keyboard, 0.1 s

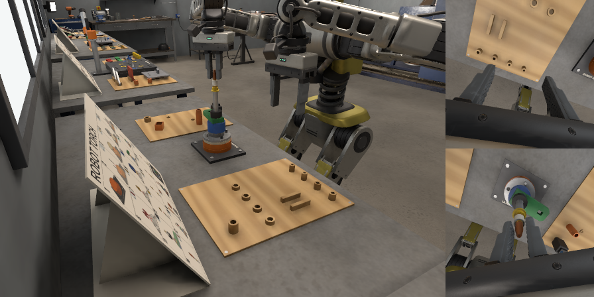R -30 203 925, 0 100 0, -92 0 39, 18. L 146 227 689, 0 100 0, -60 0 80, 70. Base. Camera 1236, -1 44 90, 100 2 0

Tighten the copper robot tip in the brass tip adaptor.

R> a1 w1 e2 x18
